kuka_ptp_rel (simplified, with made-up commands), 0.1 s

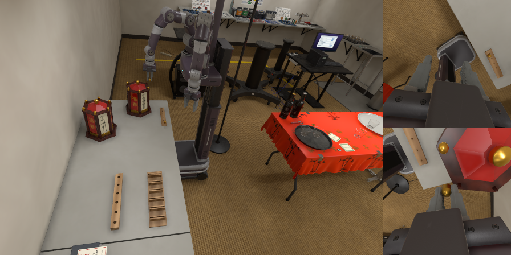R joints -21 20 48 91 2 21 -66, 383 -65 275, 0 1 -100, 100 -9 0, 16. L joints 70 10 28 129 1 14 -27, 146 424 341, 0 0 -100, 70 -71 0, 56. Torso joints 916. Base. Camera 435 1521 1105, -22 -74 -63, -98 18 13

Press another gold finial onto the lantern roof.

R: PTP_REL {A1 0.82, A2 0.98, A3 -0.50, A4 -1.12, A5 -0.16, A6 0.71, A7 -0.68}
R: GRIP(0.0)
L: PTP_REL {A1 0.02, A2 -0.04, A3 0.01, A4 0.05, A5 0.03, A6 -0.03, A7 -0.05}
